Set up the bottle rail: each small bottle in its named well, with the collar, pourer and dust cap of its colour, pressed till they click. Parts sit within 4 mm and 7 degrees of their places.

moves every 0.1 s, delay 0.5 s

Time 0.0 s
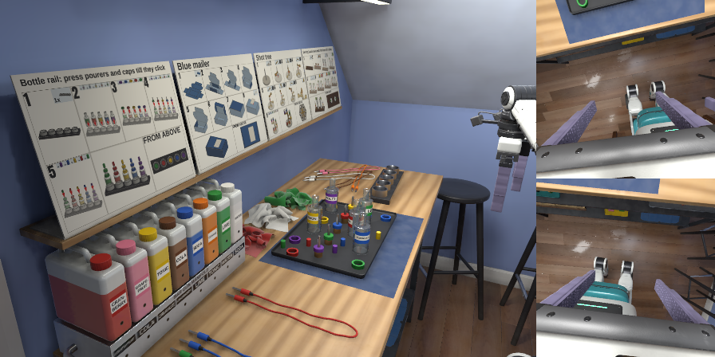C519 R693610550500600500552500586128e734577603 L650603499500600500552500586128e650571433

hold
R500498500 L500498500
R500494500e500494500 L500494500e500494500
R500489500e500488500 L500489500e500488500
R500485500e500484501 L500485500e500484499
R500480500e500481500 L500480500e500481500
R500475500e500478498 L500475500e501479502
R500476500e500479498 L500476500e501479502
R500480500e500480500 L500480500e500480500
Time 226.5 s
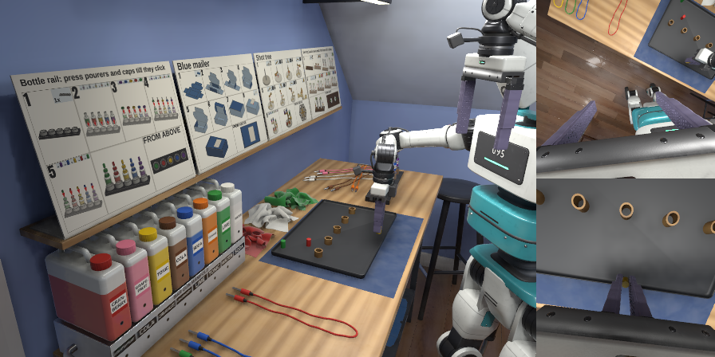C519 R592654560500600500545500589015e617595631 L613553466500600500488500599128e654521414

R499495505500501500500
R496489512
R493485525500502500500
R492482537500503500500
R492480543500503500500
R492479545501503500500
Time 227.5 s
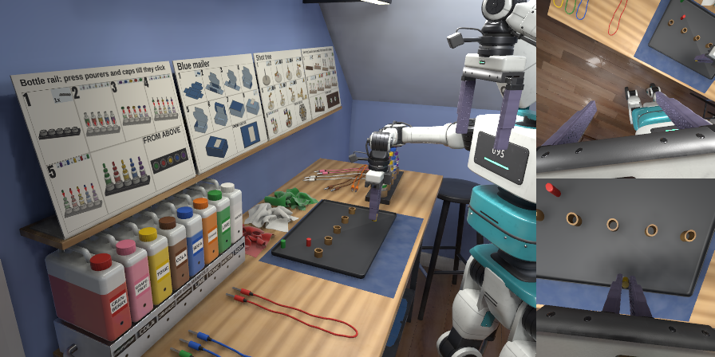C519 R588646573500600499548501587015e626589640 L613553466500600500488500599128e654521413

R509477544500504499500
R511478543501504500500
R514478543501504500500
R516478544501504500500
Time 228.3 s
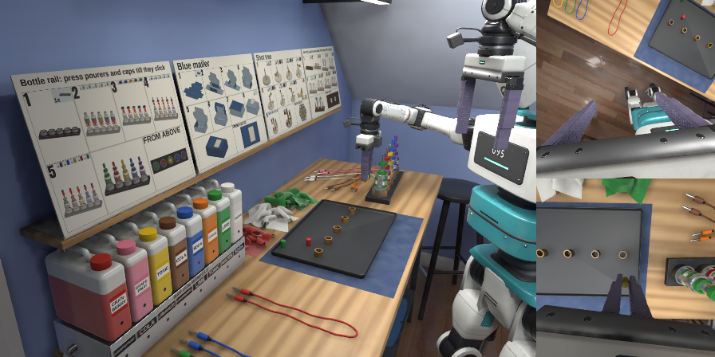C519 R591626614499600500558501581015e655576653 L613553466500600500488500599128e654521413

R524479541501504500500e528490498
R526480541501504499500e529482496
R526480541500504499500e529475493
R525481541500504500500e527472491
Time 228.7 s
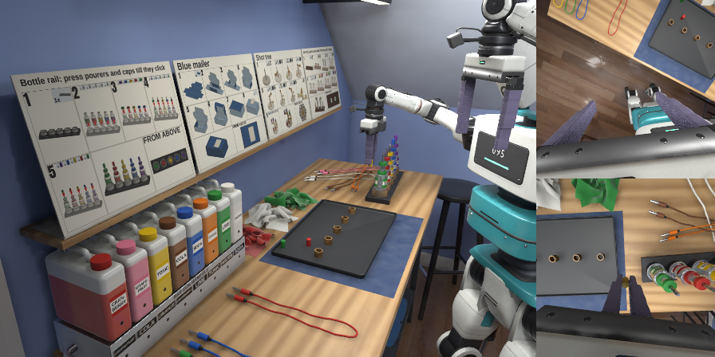C519 R600616633500600499563501577015e669572655 L613553466500600500488500599128e654521413

R525482541501504500500e523470489
R526484541501504500500e521467486
R527489542501504500500e517468485
R527495541501504500500e513472486
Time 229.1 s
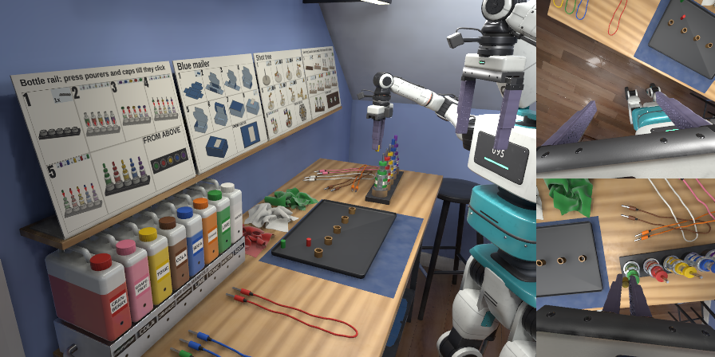C519 R611607651500600500568500573015e682565653 L613553466500600500488500599128e654521413

R523510535501503500500e510487492
R517523527501503500500e508502498
R509524515e505506500
R502518505
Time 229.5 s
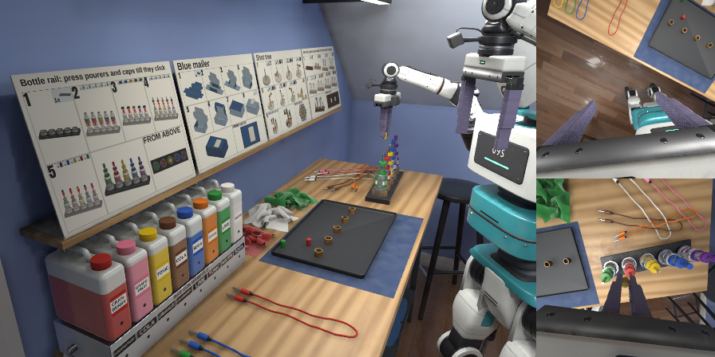C519 R622599670500600499572501569015e691551647 L613553466500600500488500599128e654521413

R499510500
hold
hold
hold
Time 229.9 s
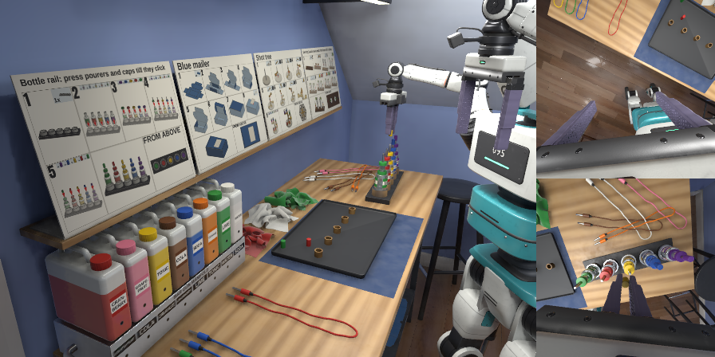C519 R631605684500600500575501566015e695549645 L613553466500600500488500599128e654521413

R500505500
R500511500
R500512500
R500509500
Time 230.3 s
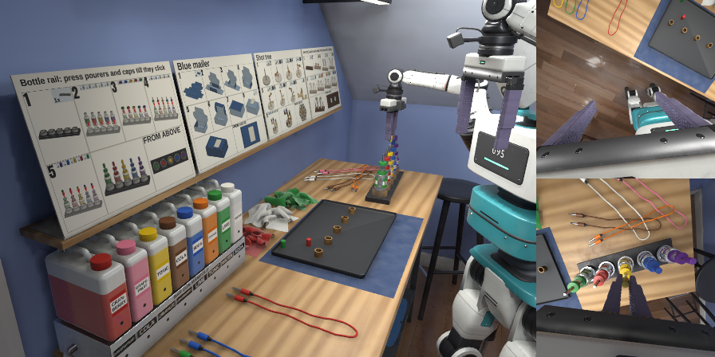C519 R631608684500600500575500566015e695550645 L613553466500600500488500599128e654521414

R500505500
R500502500
hold
hold
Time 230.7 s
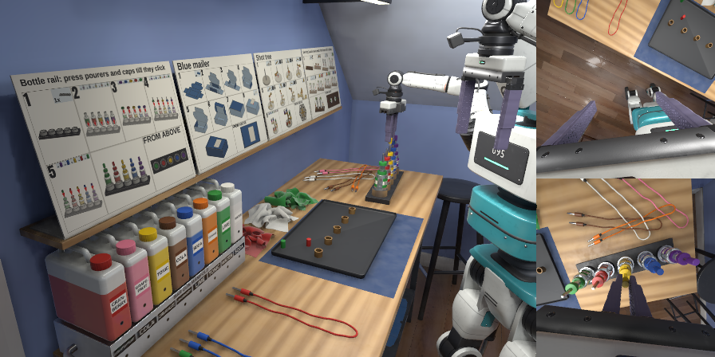C519 R631612684500600500576500566015e695551646 L613553466500600500488500599128e654521414

R500506500
R500512500
R500514500
R500513499
R500512499
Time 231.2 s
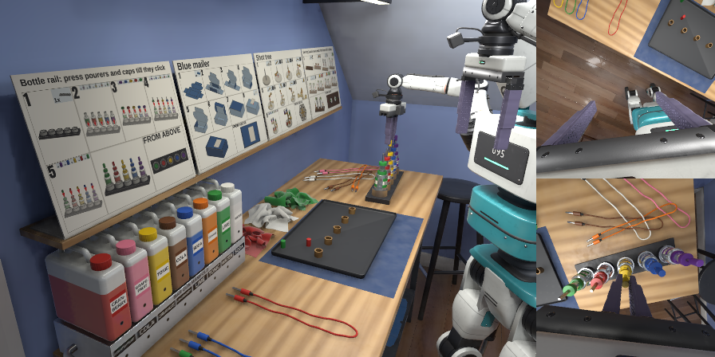C519 R631613684500600500576500566015e695551646 L613553466500600500488500599128e654521414

R499511500
R499507501
R499501501
R499496501
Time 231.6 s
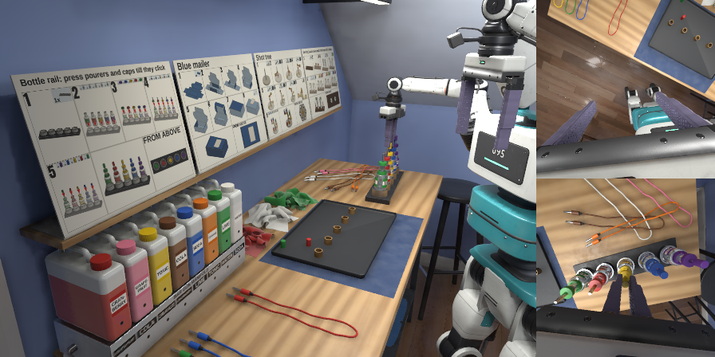C519 R632617684500600500576500565015e696552646 L613553466500600500488500599128e654521414

R499492500
R500492500
hold
hold
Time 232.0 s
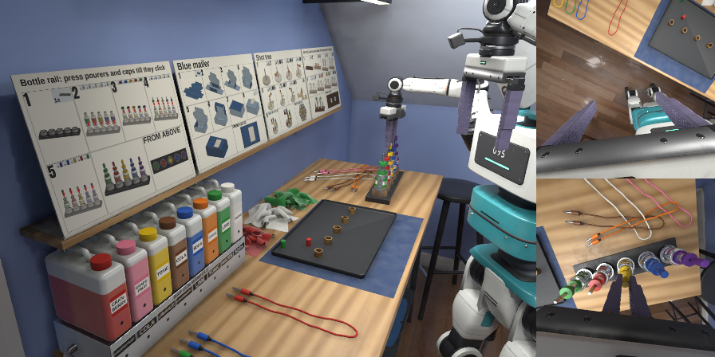C519 R631617684500600500576500565015e696552646 L613553466500600500488500599128e654521413

R500499500
hold
hold
hold
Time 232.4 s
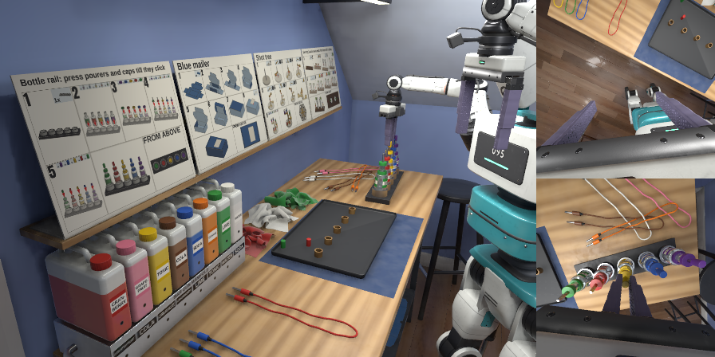C519 R631614684500600500575500566015e695551646 L613553466500600500488500599128e654521414

R500505500
R500509500500500500518
R500506500
hold
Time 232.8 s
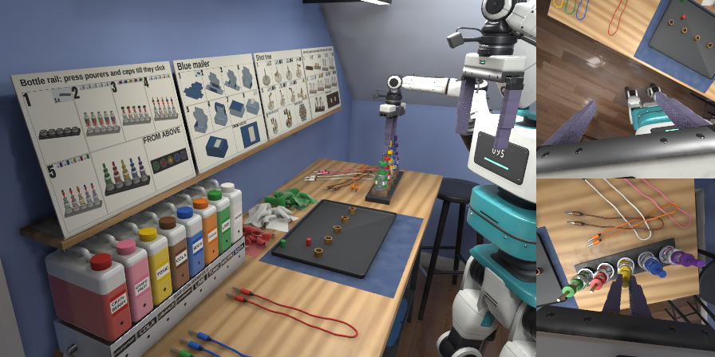C519 R631614684500600500575500566015e695551646 L613553466500600500488500599128e654521414

hold
hold
hold
hold
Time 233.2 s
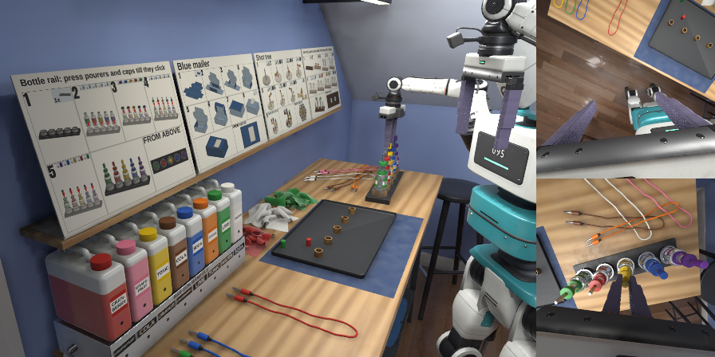C519 R631617684500600500576500566015e696552646 L613553466500600500488500599128e654521414

hold
R499492500
R498483498
R491477488500497500500
R483476477500494500500
R475486467500491500500
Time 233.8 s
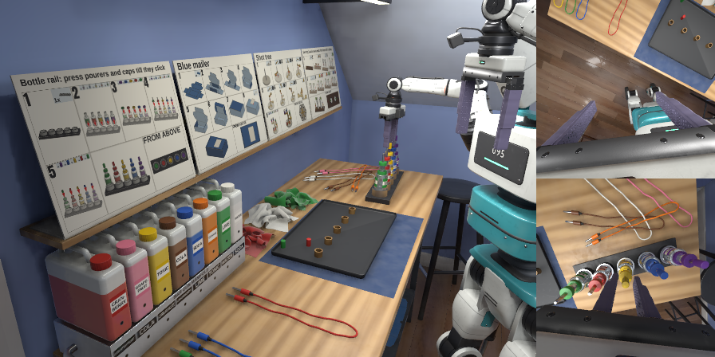C519 R631617684500600500575500566033e696552646 L613553466500600500488500599128e654521414

R470499461500489501500
R469508459500489501500
R469511459500489501500
R470512458500489501500
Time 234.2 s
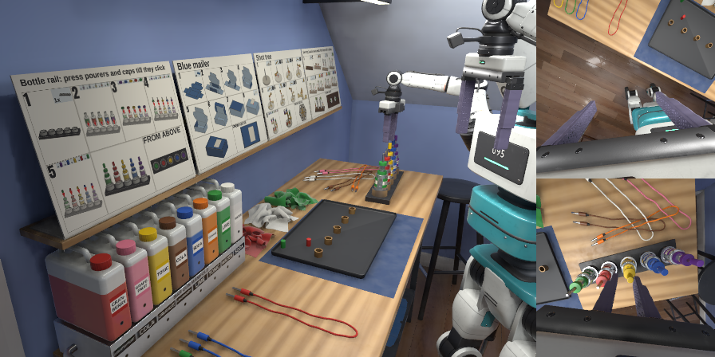C519 R627607679500600500572500569033e694550646 L613553466500600500488500599128e654521414

R470513458500489501500
R469513457500489501500
R469513457500489501500
R469513457500489501500
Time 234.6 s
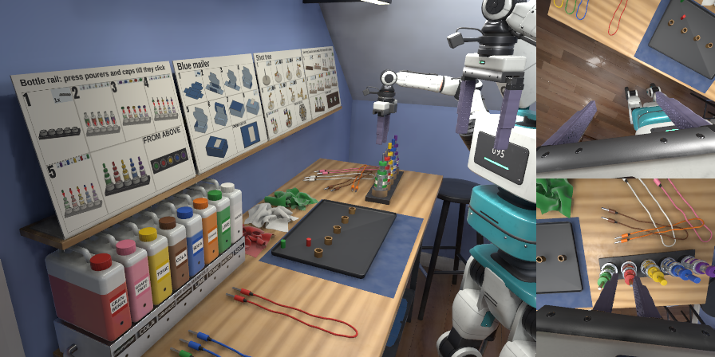C519 R614609661499600501560500580033e688551648 L613553466500600500488500599128e654521414

R469514457499489501500
R468515457499489501500
R467515458500489501500e442562496
R468516458500489501500e445551487
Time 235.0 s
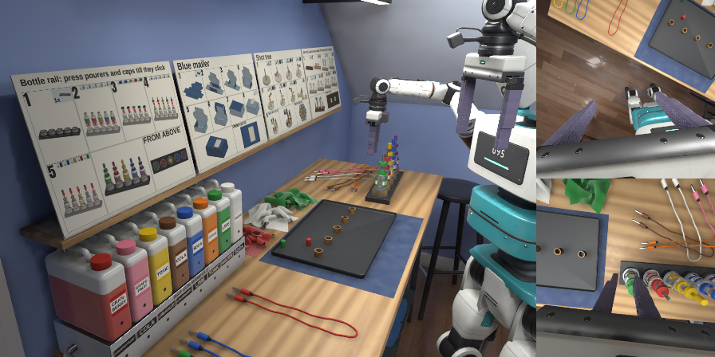C519 R600615642498600502545499589033e675557652 L613553466500600500488500599128e654521414

R468515457500489501500e451532482
R469513457500489501500e457517481
R469512458500489502500e461506480
R469512457500489502500e464503479
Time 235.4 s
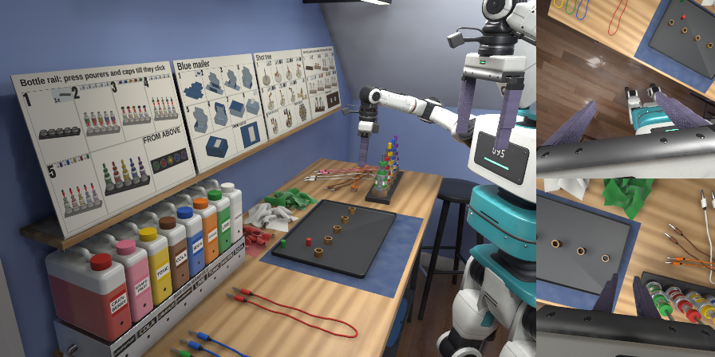C519 R587622623497600501529500596033e652579653 L613553466500600500488500599128e654521413

R468514456499489501500e465501477
R468514457499489501500e466497475
R469514458500489502500e468501472
R470514459500489502500e471505470
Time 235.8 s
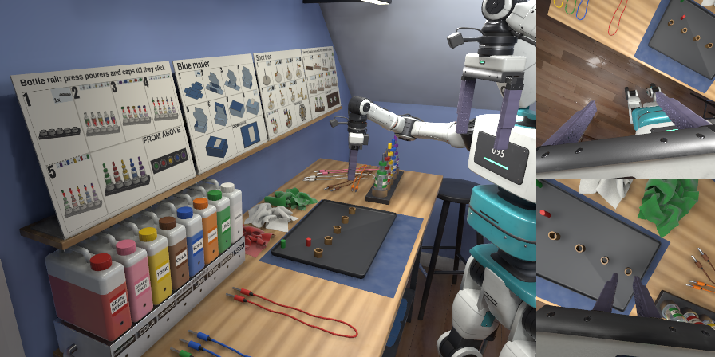C519 R571628602495600501510499599033e632588644 L613553466500600500488500599128e654521414

R470515459499489502500
R470514459499489502500
R470514459499489501500
R470515458499489501500
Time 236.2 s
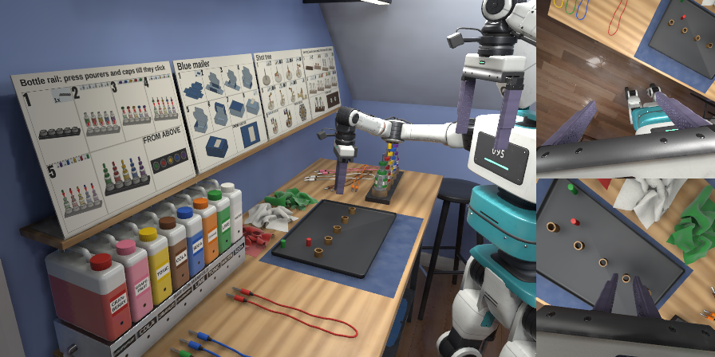C519 R559633585494600500495499600033e616588632 L613553466500600500488500599128e654521414

R471517458499489502500
R473521463499490502500
R478525469499492501500
R486524481499495501500
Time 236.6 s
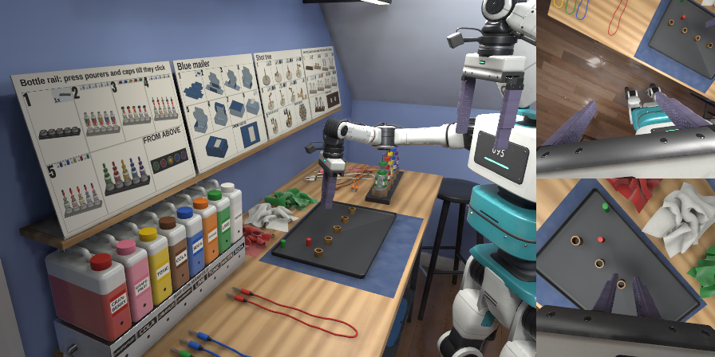C519 R544640564493600499476500597033e604591615 L613553466500600500488500599128e654521413

R494519493
R498512499
R499506500
hold
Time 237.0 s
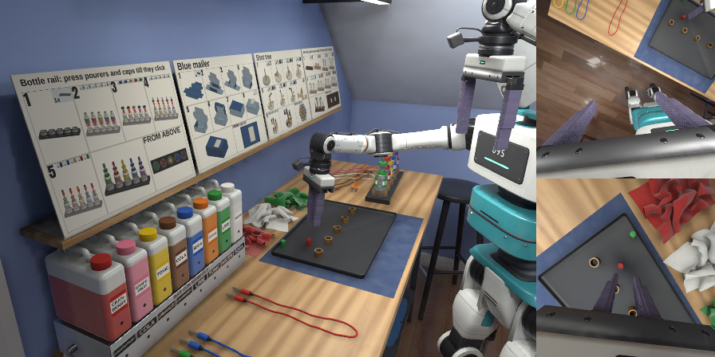C519 R533649548493600497463500593033e597592597 L613553466500600500488500599128e654521413

hold
hold
R500508501
R500515500
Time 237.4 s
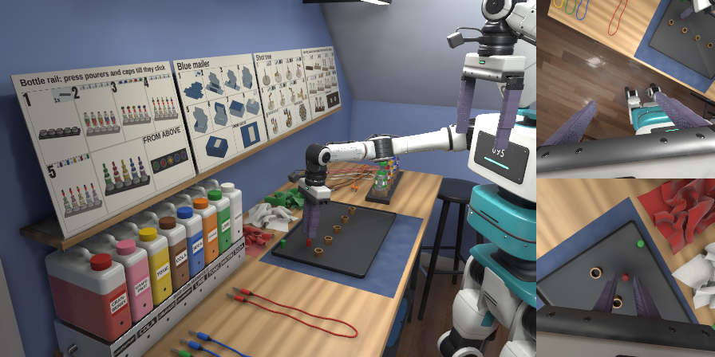C519 R532654548492600497462500593033e597594595 L613553466500600500488500599128e654521413

R501517500
R501515500
R500509500
hold
hold
